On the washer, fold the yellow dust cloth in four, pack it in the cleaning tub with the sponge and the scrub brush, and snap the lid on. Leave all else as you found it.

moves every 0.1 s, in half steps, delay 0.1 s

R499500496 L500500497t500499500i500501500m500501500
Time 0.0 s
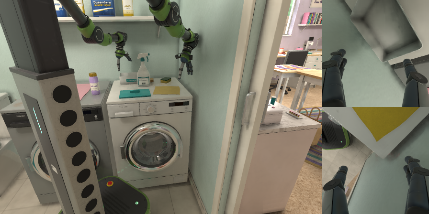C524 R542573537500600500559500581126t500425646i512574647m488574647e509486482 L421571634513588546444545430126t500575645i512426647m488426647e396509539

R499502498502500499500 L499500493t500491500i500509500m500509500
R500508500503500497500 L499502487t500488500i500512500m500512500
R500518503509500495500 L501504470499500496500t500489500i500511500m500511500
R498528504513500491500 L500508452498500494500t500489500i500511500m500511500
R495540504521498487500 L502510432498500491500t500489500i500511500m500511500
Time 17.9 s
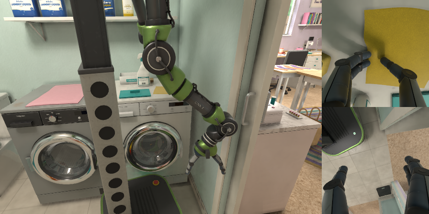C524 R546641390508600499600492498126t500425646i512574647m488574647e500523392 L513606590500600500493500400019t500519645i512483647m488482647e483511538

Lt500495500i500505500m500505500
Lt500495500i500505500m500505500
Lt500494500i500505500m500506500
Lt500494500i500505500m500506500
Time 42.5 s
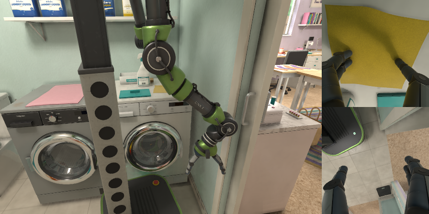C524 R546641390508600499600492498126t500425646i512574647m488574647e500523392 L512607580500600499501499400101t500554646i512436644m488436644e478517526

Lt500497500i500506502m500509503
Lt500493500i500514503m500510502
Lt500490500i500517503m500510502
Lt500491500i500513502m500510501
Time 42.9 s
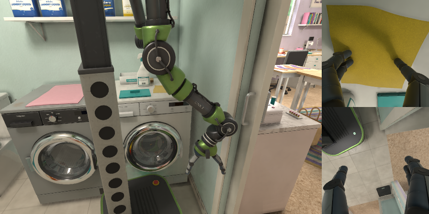C524 R546641390508600500600492498126t500425646i512574647m488574647e500523392 L512607580500600500501500400088t500549646i512444646m488444646e478517526

Li500509501m500509501
Lt500496500m500507501
Lt500498500i500506500m500506500
hold
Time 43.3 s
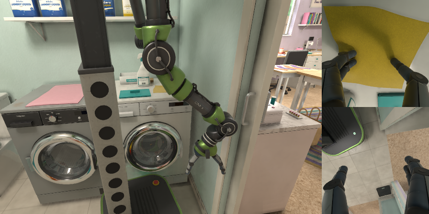C524 R546641390508600500600492498126t500425646i512574647m488574647e500523392 L512607580500600501501501400075t500543646i512452646m488451646e478517526

hold
Li500504500m500504500
Li500503500
L497504497
L497500497
L497494497
L499488498500500500500
L500488500t500505500i500499500m500500501
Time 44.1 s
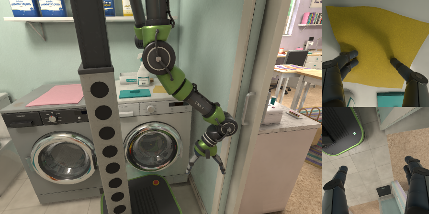C524 R546641390508600499600492498126t500425646i512574647m488574647e500523392 L512606580500600500501500400072t500543646i512454646m488454646e478517526

Lt500511500i500493500m500493500
Lm500493500
L499502498
hold
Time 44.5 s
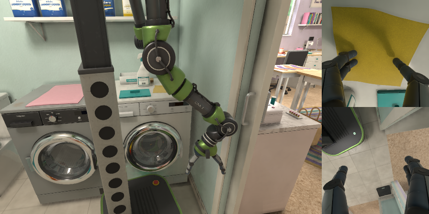C524 R546641390508600499600492498126t500425646i512574647m488574647e500523392 L512604580500600500501500400087t500552646i512449646m488449647e478517525

hold
L497500500500502500500t500497500i500504500m500504500
L494498500503504500500t500489500i500512500m500512500
L493498501503506500500t500488500i500513500m500512500
Lt500489500i500512500m500512500
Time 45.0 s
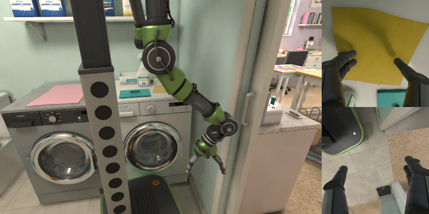C524 R546641390508600499600492498126t500425646i512574647m488574647e500523392 L512604580500600500500500400076t500548646i512454646m488454647e477518524

L494502500500504500500t500488500i500511500m500512500
Lt500496500i500503500m500503500
Lt500487498i500510499m500510499
L499504498t500499500i500501500m500501500
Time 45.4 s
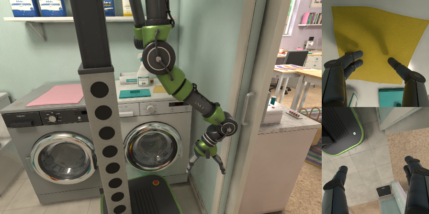C524 R546641390508600499600492498126t500425646i512574647m488574647e500523392 L511604580500600501498501400055t500537646i512465646m488465647e477518524

Lt500490498i500508499m500508499
Lt500501501i500500501m500500501
L500504500
L497508503500502500500t500504501
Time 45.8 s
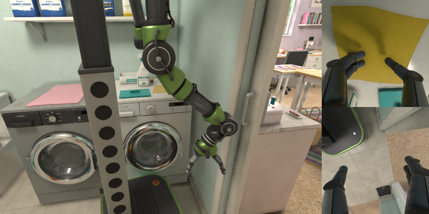C524 R546641390508600499600492498126t500425646i512574647m488574647e500523392 L511604580500600501498501400044t500530645i512470646m488469646e477518524

L497512505499504498500t500502500i500499500m500499500
L495514504
L497516503
L497516500
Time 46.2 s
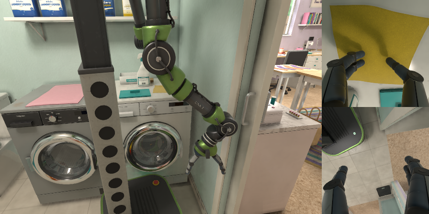C524 R546641390508600499600492498126t500425646i512574647m488574647e500523392 L511605581500600500497500400048t500533645i512468647m488468647e478517526

L499516498
L499512498498500501500
L499510498
hold
